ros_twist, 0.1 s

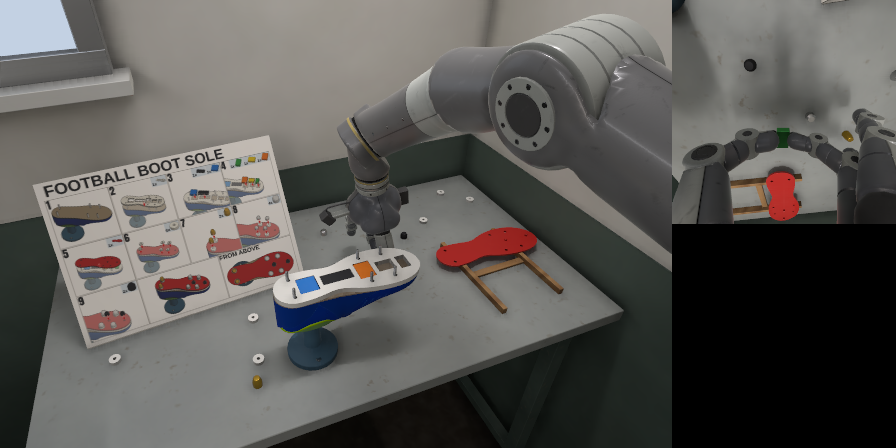R 731 294 61, 10 -11 -99, 97 24 7, 9, tips 0 -18 158, 30 98 175, 0 14 160, -30 98 175. Base. Camera 27 379 656, 81 0 -59, -1 -100 -2

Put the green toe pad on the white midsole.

twist: {linear: {x: -0.031, y: -0.004, z: 0.199}, angular: {x: 0.05, y: -0.07, z: -1.18}}
gripper: {position: 0.000}
thumb: {thumb_x: 0.000, thumb_y: 0.000, thumb_z: 0.000}
index: {index_x: 0.000, index_y: 0.000, index_z: 0.000}
middle: {middle_x: 0.000, middle_y: 0.000, middle_z: 0.000}
ring: {ring_x: 0.000, ring_y: -0.019, ring_z: 0.009}
cmd_vel: {linear: {x: 0.000, y: 0.000}, angular: {z: 0.00}}
